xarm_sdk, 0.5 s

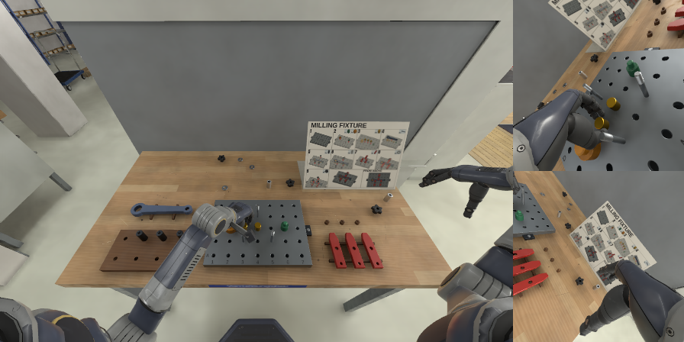R 430 -541 1094, 0 0 -100, 90 43 0, 96, tips 15 -12 123, 21 106 124, 4 106 125, -13 107 122, -28 104 102. L 449 41 900, 1 -2 -100, -86 50 -2, 23, tips 14 -28 124, 24 -65 125, 6 -68 125, -10 -43 56, -22 -42 51. Base. Head 0 46. Camera 114 -2 1531, 70 0 -72, 0 -100 0
right.set_servo_cartesian([430.5, -540.7, 1093.6, -180.0, -0.1, 115.6])
right.set_gripper_position(850)
right.move_thumb(15.0, -12.0, 123.1)
right.move_index(21.1, 105.7, 124.2)
right.move_middle(4.0, 106.2, 125.3)
right.move_ring(-12.5, 106.7, 121.6)
right.move_little(-28.1, 104.4, 102.2)
left.set_servo_cartesian([448.5, 41.4, 899.6, -178.9, -0.6, -120.1])
left.set_gripper_position(207)
left.move_thumb(14.1, -27.7, 124.1)
left.move_index(23.8, -64.6, 125.1)
left.move_middle(5.8, -67.6, 125.1)
left.move_ring(-10.1, -43.2, 55.5)
left.move_little(-21.9, -42.1, 51.0)
base.move(0.0, 0.0, 0.0)
head.move(-0.1, 45.7)

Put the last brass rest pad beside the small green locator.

right.set_servo_cartesian([430.3, -540.8, 1093.7, -180.0, -0.1, 115.6])
right.move_thumb(14.9, -11.9, 123.1)
right.move_index(21.1, 105.6, 124.3)
right.move_middle(3.9, 106.2, 125.3)
right.move_ring(-12.6, 106.7, 121.6)
right.move_little(-28.2, 104.3, 102.2)
left.set_servo_cartesian([428.6, 80.1, 948.1, -179.4, -0.8, -129.8])
left.set_gripper_position(318)
left.move_thumb(15.1, -21.7, 124.1)
left.move_index(23.7, -72.3, 125.1)
left.move_middle(5.8, -73.3, 125.1)
left.move_ring(-10.0, -40.6, 63.3)
left.move_little(-20.7, -39.5, 56.6)
